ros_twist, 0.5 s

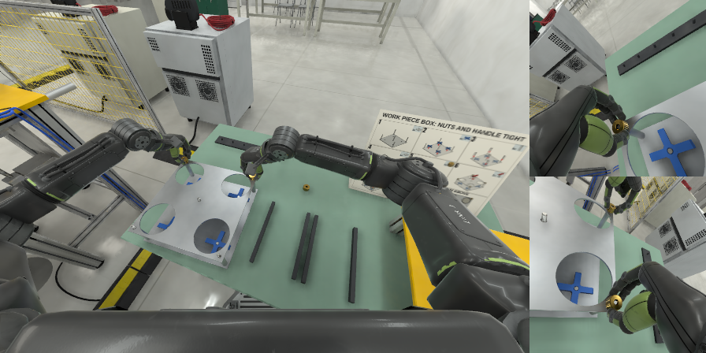R 486 42 106, -1 0 -100, 65 76 0, 16, tips 14 31 124, 24 63 125, 6 62 124, -9 40 62, -21 39 56. L 562 303 108, 1 -1 -100, -98 18 -1, 15, tips 16 -33 123, 23 -62 125, 6 -64 125, -10 -40 62, -21 -39 56. Base. Head 0 52. Camera 100 1 590, 62 0 -79, 0 -100 0

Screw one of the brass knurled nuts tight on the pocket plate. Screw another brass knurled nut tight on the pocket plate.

right_twist: {linear: {x: 0.000, y: 0.001, z: 0.001}, angular: {x: -0.01, y: 0.00, z: -1.81}}
right_gripper: {position: 0.002}
right_thumb: {thumb_x: -0.005, thumb_y: -0.029, thumb_z: 0.010}
right_index: {index_x: 0.004, index_y: 0.018, index_z: 0.006}
right_middle: {middle_x: 0.001, middle_y: 0.011, middle_z: 0.006}
right_ring: {ring_x: 0.000, ring_y: -0.001, ring_z: -0.002}
right_little: {little_x: -0.002, little_y: 0.000, little_z: 0.001}
left_twist: {linear: {x: 0.001, y: 0.005, z: 0.000}, angular: {x: 0.02, y: -0.03, z: -1.52}}
left_gripper: {position: 0.002}
left_thumb: {thumb_x: 0.001, thumb_y: 0.030, thumb_z: 0.010}
left_index: {index_x: 0.003, index_y: -0.016, index_z: 0.005}
left_middle: {middle_x: 0.002, middle_y: -0.019, middle_z: 0.008}
left_ring: {ring_x: 0.000, ring_y: 0.000, ring_z: -0.001}
left_little: {little_x: -0.002, little_y: 0.000, little_z: -0.001}
cmd_vel: {linear: {x: 0.000, y: 0.000}, angular: {z: 0.000}}
head: {pan: 0.00, tilt: 0.00}
